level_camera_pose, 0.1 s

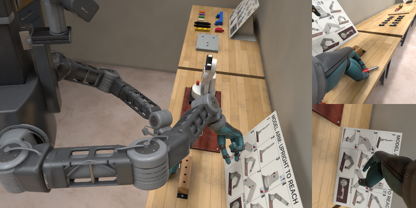R 296 797 695, 18 71 -68, 81 28 51, 15, tips 15 26 124, 15 68 125, 6 43 74, -10 40 66. L 62 963 751, -24 94 -25, -72 0 70, 3, tips 16 -33 124, 16 -59 125, 6 -43 72, -10 -40 63. Base. Camera 978, 2 63 78, 100 -3 0
R574699424518571432581528551015t500500500i500500500m500500500r500500500 L515741438476594475428500570003t500500500i500500500m500500500r500500500 B500500500

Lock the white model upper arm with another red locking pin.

L515741438476594475428500570000t501489496i501510497m500500497r500500498
